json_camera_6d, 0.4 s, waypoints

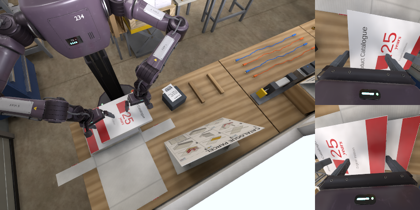R -295 91 796, 25 27 93, -86 50 9, 110. L -119 9 833, -26 50 83, -85 29 -44, 110. Base. Camera 908, 1 -41 -91
{"right": {"position": [-0.295, 0.091, 0.796], "rotation": [0.442, 0.823, -0.357, -0.860, 0.502, 0.091], "gripper": 0.110}, "left": {"position": [-0.119, 0.009, 0.833], "rotation": [0.455, 0.819, -0.348, -0.851, 0.286, -0.439], "gripper": 0.110}, "base": [0.000, 0.000, 0.000]}

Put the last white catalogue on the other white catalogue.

{"right": {"position": [-0.282, 0.082, 0.794], "rotation": [0.445, 0.818, -0.363, -0.843, 0.520, 0.139], "gripper": 0.110}, "left": {"position": [-0.132, 0.013, 0.825], "rotation": [0.451, 0.818, -0.355, -0.838, 0.253, -0.483], "gripper": 0.110}, "base": [-0.002, -0.068, 0.000]}
